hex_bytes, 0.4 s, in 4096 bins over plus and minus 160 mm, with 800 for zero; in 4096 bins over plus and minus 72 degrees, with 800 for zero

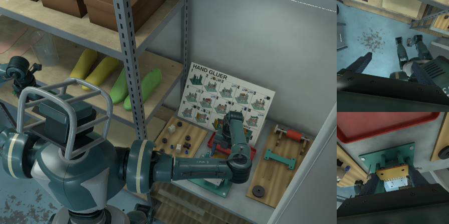R 210 1329 782, -19 91 -36, 88 0 -48, 79. L -515 989 810, 0 100 0, 88 0 -47, 110. Base. Camera 1421, -2 79 62, 100 2 0

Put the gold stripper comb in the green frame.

81380082880080080054A800800800800800800000800800800
